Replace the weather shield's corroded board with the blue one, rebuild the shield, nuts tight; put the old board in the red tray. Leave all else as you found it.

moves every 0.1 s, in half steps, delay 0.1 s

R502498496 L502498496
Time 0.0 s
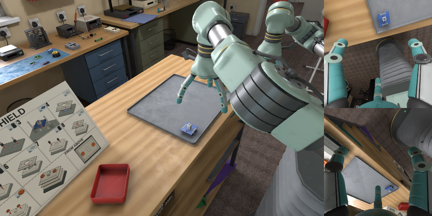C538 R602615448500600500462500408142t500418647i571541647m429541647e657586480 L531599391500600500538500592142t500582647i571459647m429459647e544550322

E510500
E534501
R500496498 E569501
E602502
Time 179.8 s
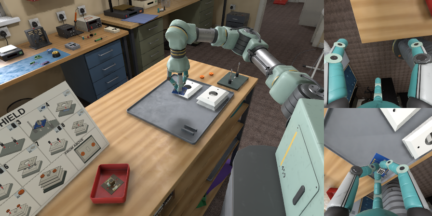C538 R516626450500600500592500462007t500495645i512506646m486507645e583583459 L436607275501600500527499596142t500582647i571459647m429459647e495557235

B481442450
B479438447
B479438446
B479440448
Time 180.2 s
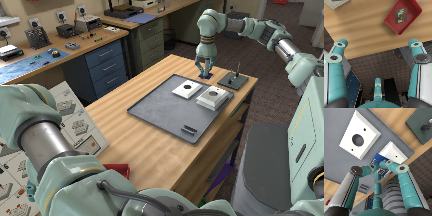C538 R552626483500600500586500449007t500495645i512506646m486507645e616583479 L447606321500600500540500592142t500582647i571459647m429459647e499556269

B481445452
B484452459
B488463468
B492475478
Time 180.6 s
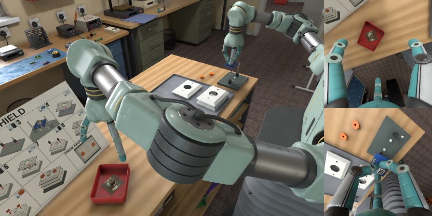C538 R590627508499600499578500437007t500495645i512506646m486507645e658583497 L464606362500600499553501585142t500582647i571459647m429459647e509557307

B496488489
hold
hold
hold
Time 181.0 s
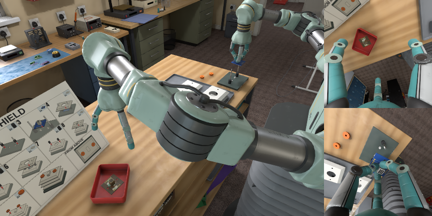C538 R595626509500600500577500436007t500495645i512506646m486507645e663583498 L466606366500600500554500584142t500582647i571459647m429459647e511557312

R507500504500500500500
R510500503i491495495m510496495
hold
hold
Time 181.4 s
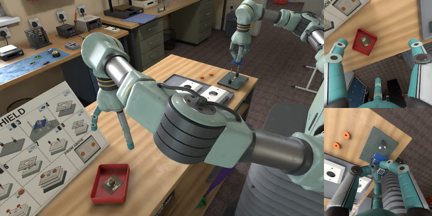C538 R595626510500600500577500436007t500495645i512506646m486508645e663583498 L466606366500600500554500584142t500582647i571459647m429459647e510557312

hold
R495498496499500502500
R494502498
R494504498497502503500
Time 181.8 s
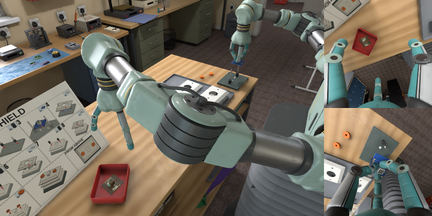C538 R594626510499600499577500436007t500495645i513506646m486508645e663583498 L466606366500600500554500584142t500582647i571459647m429459647e511557312

R497504497
R498504496
R500502497
hold
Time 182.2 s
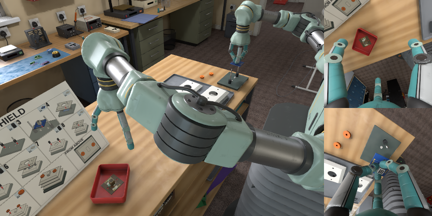C538 R594628509498600498576500435007t500495645i513506646m486508645e663584498 L466606366500600500554500584142t500582647i571459647m429459647e511557312

hold
R500520500
R500544500500502500500
R498566499501504498500
R498570499501506498500
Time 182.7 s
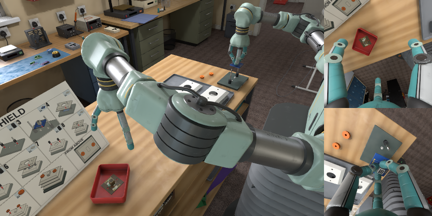C538 R593631510499600498576500435007t500495645i513506646m486508645e663585498 L466606366500600500554500584142t500582647i571459647m429459647e511557312

R497574497t499505497i490496495m509494495
R498570499500504500500
R498558499
R500540500502504501500
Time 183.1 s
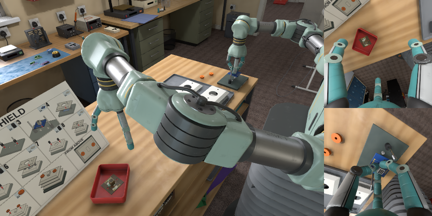C538 R593646510500600499574499433007t500495645i512506646m486507645e663592499 L466606366500600500554500584142t500582647i571459647m429459647e511557312

R498520499
R498508499
R500500497500500500500
R501500496
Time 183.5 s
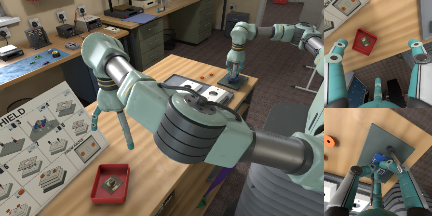C538 R592651510499600499573500432007t500495645i512506646m486507645e663594499 L466606366500600500554500584142t500582647i571459647m429459647e511557312

R502500494
R504500495
R505500497
R506500500i491496495m510496495
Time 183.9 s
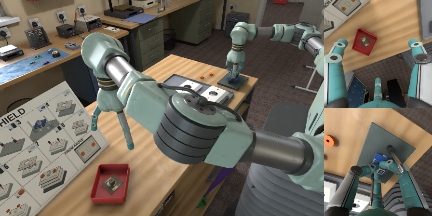C538 R593651510499600499573500432007t500495645i512506646m486507645e663594499 L466606366500600500554500584142t500582647i571459647m429459647e511557312

R506500502
hold
R503500503
R500500500
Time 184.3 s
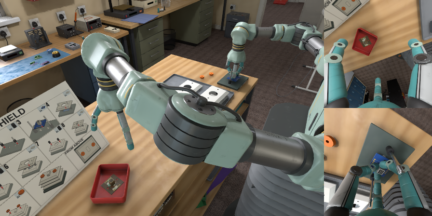C538 R593651510499600499573500432007t500495645i512506646m486507645e663594499 L466606366500600500554500584142t500582647i571459647m429459647e511557312

R498500499
hold
R500502497
R500506497
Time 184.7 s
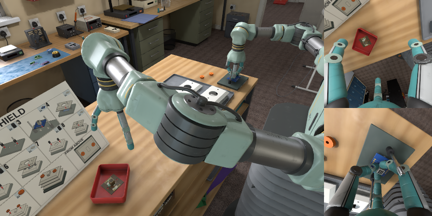C538 R593651510499600499573500432007t500495645i512506645m486507645e663594499 L466606366500600500554500584142t500582647i571459647m429459647e511557312

hold
Rt499505498i492496497m511496495
hold
hold
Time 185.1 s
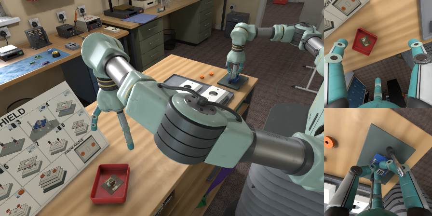C538 R593651510499600499573500432007t500494645i512505645m486507646e663594499 L466606366500600500554500584142t500582647i571459647m429459647e510557312

R503496497
R503490497
R501486498
R501486498
